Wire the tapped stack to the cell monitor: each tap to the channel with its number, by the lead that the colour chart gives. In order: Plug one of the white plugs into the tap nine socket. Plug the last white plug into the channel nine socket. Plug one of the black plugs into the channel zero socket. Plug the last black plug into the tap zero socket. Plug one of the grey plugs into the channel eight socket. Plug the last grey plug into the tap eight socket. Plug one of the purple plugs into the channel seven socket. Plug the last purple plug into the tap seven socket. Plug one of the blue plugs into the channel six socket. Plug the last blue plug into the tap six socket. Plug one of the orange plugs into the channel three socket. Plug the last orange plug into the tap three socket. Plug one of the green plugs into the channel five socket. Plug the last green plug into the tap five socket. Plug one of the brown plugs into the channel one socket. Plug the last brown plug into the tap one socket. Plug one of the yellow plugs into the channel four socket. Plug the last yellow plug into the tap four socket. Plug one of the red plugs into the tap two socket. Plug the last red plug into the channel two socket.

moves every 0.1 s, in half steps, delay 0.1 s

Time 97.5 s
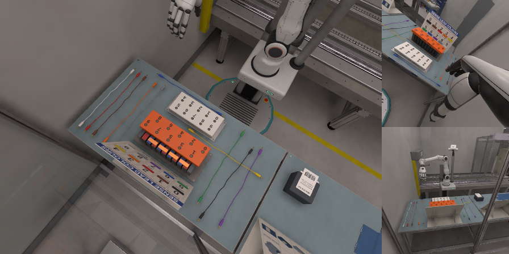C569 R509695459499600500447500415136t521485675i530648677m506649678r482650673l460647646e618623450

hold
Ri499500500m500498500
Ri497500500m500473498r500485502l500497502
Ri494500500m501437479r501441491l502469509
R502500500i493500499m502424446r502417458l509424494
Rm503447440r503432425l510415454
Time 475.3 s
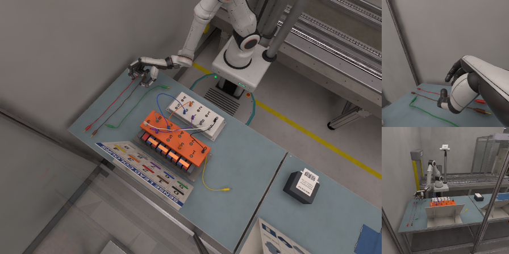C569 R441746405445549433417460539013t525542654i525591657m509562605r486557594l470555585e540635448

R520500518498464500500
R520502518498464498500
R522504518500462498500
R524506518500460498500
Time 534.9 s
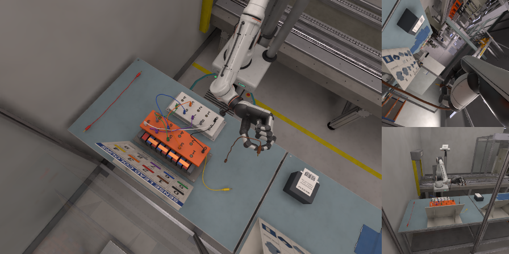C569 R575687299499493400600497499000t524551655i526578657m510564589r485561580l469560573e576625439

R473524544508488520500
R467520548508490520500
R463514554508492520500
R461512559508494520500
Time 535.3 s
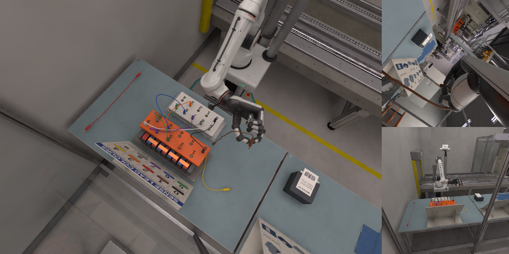C569 R570693309508498400599512508000t524551655i526578657m510564589r486561580l469560573e575625441

R459512563508498518500
R459514565510500516500
R459520565510500514500
R457526565512502512500
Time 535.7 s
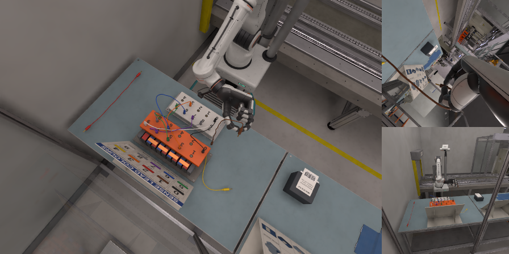C569 R561697323511506401596525512000t524551655i526578657m510564589r486561580l469560573e577623449

R459532565512504508500
R461538563514506506500
R463546562516506502500
R465550560516506500500
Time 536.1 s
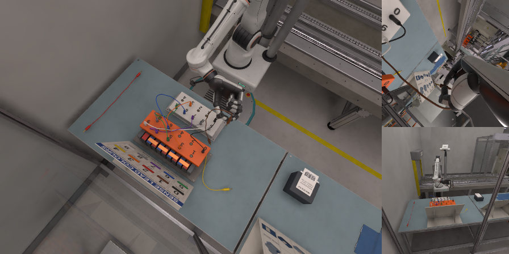C569 R552707338508516402595529512000t524551655i526578657m510564589r486561580l469560573e579623454

R467554556516508496500
R469556554516510494500
R471558550516510492500
R473556546514510490500
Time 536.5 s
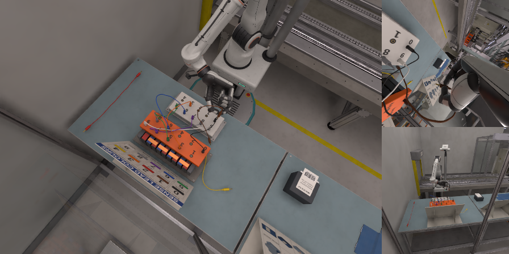C569 R545718349504525403596524510000t524551655i526578657m510564589r486561580l469560573e577623453

R475556542514510488500
R479554538512510486500
R482550532512510486500
R484546528510510486500
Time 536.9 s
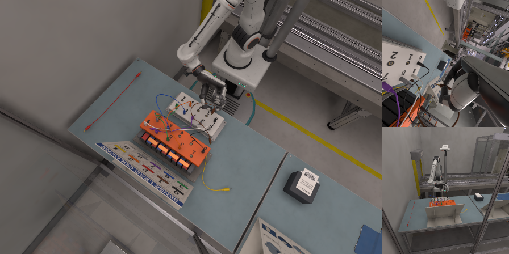C569 R540731358501533406599514506000t524551655i526578657m510564589r486561580l469560573e570624450

R488540524508510488500
R490536520508510488500
R492530514508508490500
R494526512506506492500
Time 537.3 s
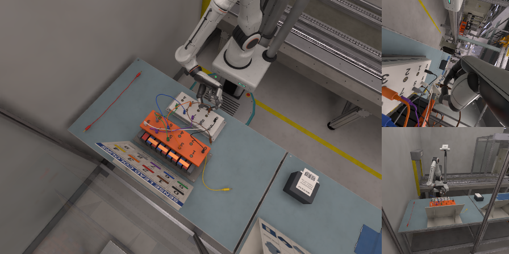C569 R537740363498539408600504499000t524551655i526578657m510564589r486561580l469560573e562626448

R496522510504506494500
R498518506504506494500t501506497i501494497l500500499
R500514504504504494500
R500510504502504496500t501504498i501495498m500500501l500499500
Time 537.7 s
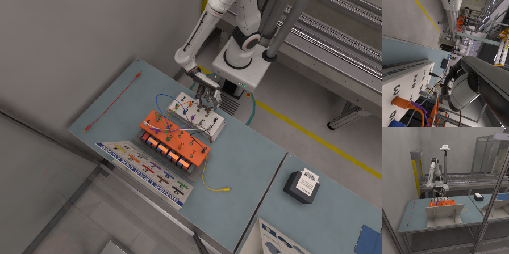C569 R536745364496541409600499496000t524551655i526578658m510564589r486561580l469560572e557628446

R498506502502504498500t500504498i501496498m500500503r500499502l501499502
Rm500499504r500499503l501499503
Rm500499504r500499503l501499503
R502500502
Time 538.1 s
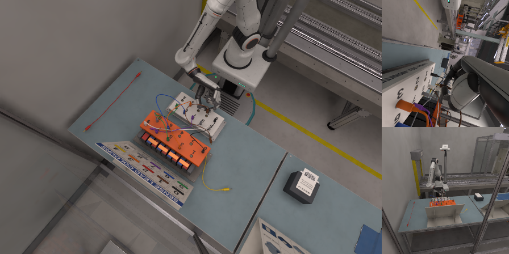C569 R536746365495542410600498494000t524551655i526578658m510563592r486560582l469558574e556628446

hold
hold
Rm499500501r500499501l501500501
hold
hold
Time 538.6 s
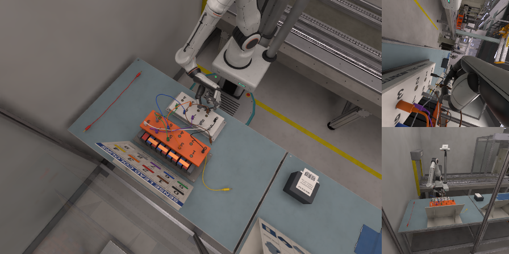C569 R536747365495543410600498494000t524551655i526578658m509562594r486559584l469558576e556628446

hold
hold
R502498500
hold
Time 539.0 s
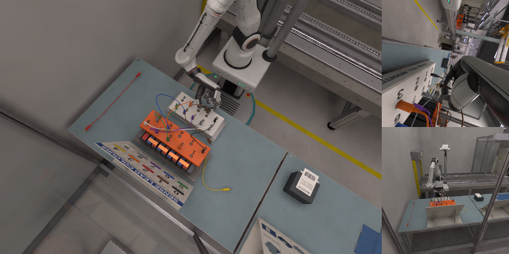C569 R536747365495543410600498494000t524551655i526578658m509562595r486559584l469558576e556628446

hold
hold
hold
R502490500
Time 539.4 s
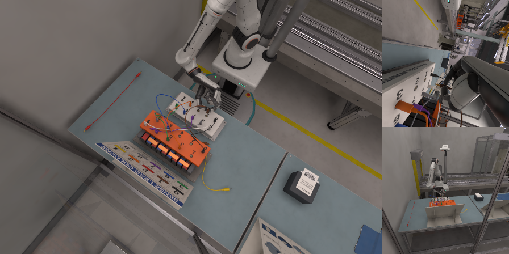C569 R536746365495543410600498494000t524551655i526578658m509562595r486559584l469558576e556628446

R502476500
R504454498
R508436494
R512420490
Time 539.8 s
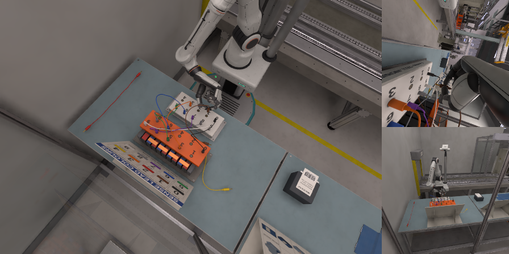C569 R536741364495543410600498493000t524551655i526578658m509562595r486559584l469558576e561626448

R516410486t501505498i501495497
R520410480m500501499r500501499l500500499
R524410476t501506498i501494497m500501497r500501497l500501498
R528412472t501507497m500501496l500501497
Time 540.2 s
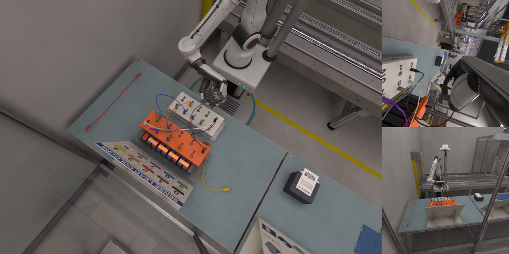C569 R541720361495544410600498493000t525551655i526578657m509563594r486560584l469558576e582622457

R530414468i501493496r500501497
R533420462t501508496m500500498
R535422458496496498500r499501498l501501499
R539426455496492498500
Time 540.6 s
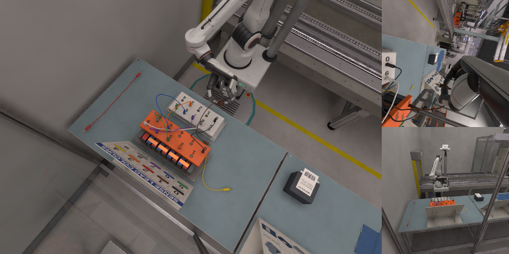C569 R548702353495543410600498493000t525551656i526578657m509563590r486560580l469559573e592623465

R541428451498488500500
R541434447498484500500
R543438443498482498500
R545444439498480498500
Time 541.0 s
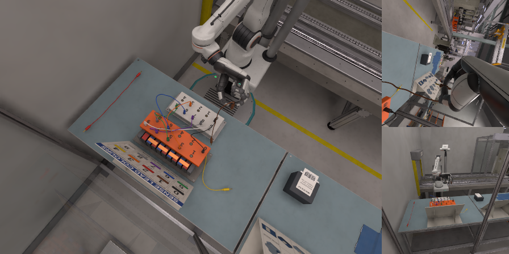C569 R557687342503544410600498502000t525551656i526578657m509563590r485561580l469560573e591623465

R545448437496476500500
R547454431496474498500
R547460429498472498500
R549468429498472498500
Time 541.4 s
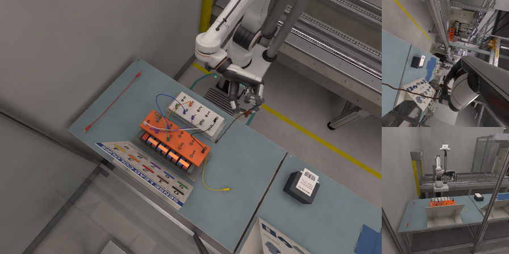C569 R567677329516543411599498516000t525551656i526578657m509563590r485561580l469560573e585622459

R551472425498470498500
R551482425496472498500
R551492423496474498500
R547508431498478498500
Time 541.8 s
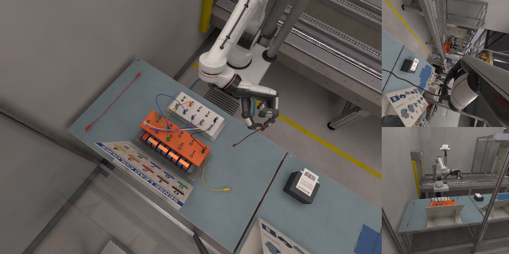C569 R579672313534543417593498537000t525551656i526578657m509563590r485561580l469560573e576624442

R541520443498486498500
R531530462
R520540478
R510548492498500500500
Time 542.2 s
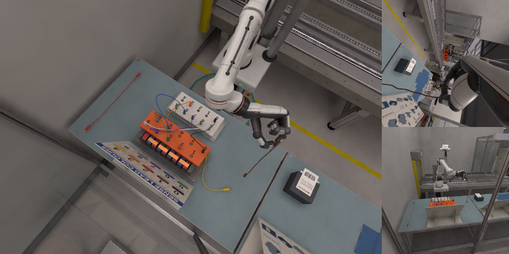C569 R588676300544543421588497547000t525551656i526578657m509563590r485561580l469560573e572629428

R500554500
R496556508t500507497m500501499
R492554512t500505498i501495498
R490552518t500504498i501496498m500500501r500500501l500499501
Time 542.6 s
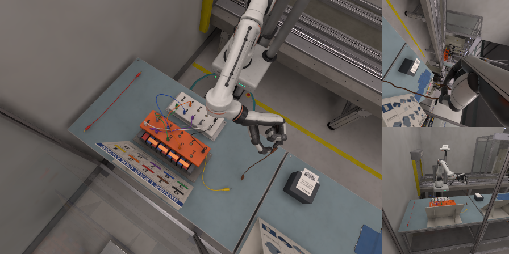C569 R589687299544542421588497547000t525551656i526578657m509564590r485561580l469560573e571630425

R488552520m500499504r500499503l501499502
R486550524l501499503
R484548526m500499503r500499503l501499502
R482544530
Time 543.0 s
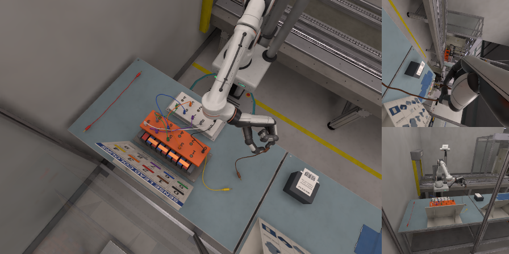C569 R587699302544542421588497547000t525551656i527578658m509563592r485560582l469558575e569631424

R482542532
R480542534m500500501l501500501
R480540534
R480534532
